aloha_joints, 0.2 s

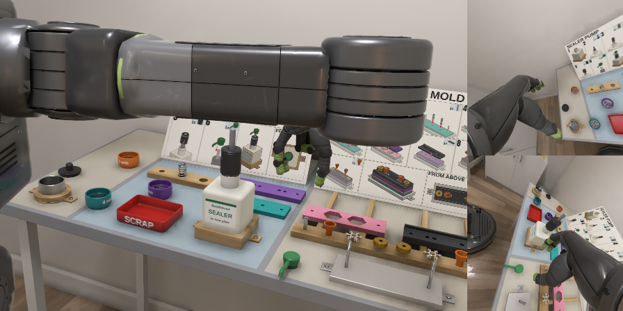R joints 80 114 -86 101 129 -68 -72, 249 -532 192, 0 0 -100, 64 77 0, 60, tips 15 9 124, 24 84 126, 6 84 125, -10 40 66, -21 39 59. L joints 102 -8 -50 69 46 -115 57, 497 -81 471, 0 0 -100, -100 0 0, 96, tips 15 12 123, 21 -106 124, 4 -106 125, -13 -107 122, -28 -104 102. Torso joints 319. Camera -523 -413 516, 93 0 -36, 2 -100 5
[1.789, -0.137, -0.872, 1.198, 0.805, -2.013, 0.989, 1.00, 0.015, 0.012, 0.123, 0.021, -0.106, 0.124, 0.004, -0.106, 0.125, -0.013, -0.107, 0.122, -0.028, -0.104, 0.102, 1.392, 1.990, -1.495, 1.761, 2.245, -1.190, -1.261, 0.62, 0.015, 0.009, 0.124, 0.024, 0.084, 0.126, 0.006, 0.084, 0.125, -0.010, 0.040, 0.066, -0.021, 0.039, 0.059, 0.319]

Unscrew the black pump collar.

[1.790, -0.138, -0.871, 1.197, 0.805, -2.013, 0.989, 1.00, 0.015, 0.012, 0.123, 0.021, -0.106, 0.124, 0.004, -0.106, 0.125, -0.013, -0.107, 0.122, -0.028, -0.104, 0.102, 1.391, 1.993, -1.492, 1.767, 2.243, -1.185, -1.251, 0.63, 0.015, 0.009, 0.124, 0.024, 0.083, 0.126, 0.006, 0.084, 0.125, -0.010, 0.040, 0.066, -0.021, 0.039, 0.059, 0.319]
